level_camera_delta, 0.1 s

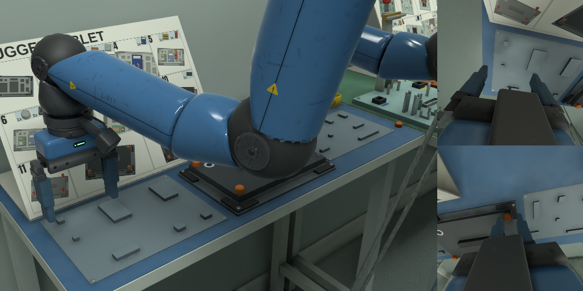R 128 429 959, 0 100 0, 78 0 63, 29. L -214 420 640, 0 100 0, 78 0 63, 94. Base. Camera 487, 0 45 89, 100 0 0

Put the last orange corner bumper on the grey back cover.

R533498512500500500500 L500500500 B500500500
